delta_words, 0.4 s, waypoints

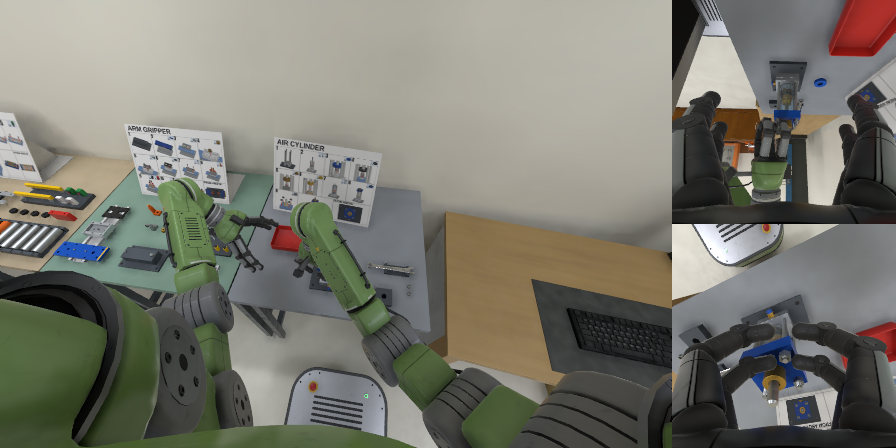R -53 684 323, 0 100 0, -87 0 49, 15, tips 18 -16 130, 18 15 131, -18 16 130, -18 -16 130. L -216 633 379, 64 76 -10, 15 0 99, 126, tips 18 74 147, 18 -74 147, -18 -74 147, -18 74 147. Base. Camera 835, 0 81 59, 100 0 0

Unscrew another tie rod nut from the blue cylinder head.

R left 9 away 10 cw 44 open 1t500500500i500500500m500500500r500500500 L right 0 B500500500
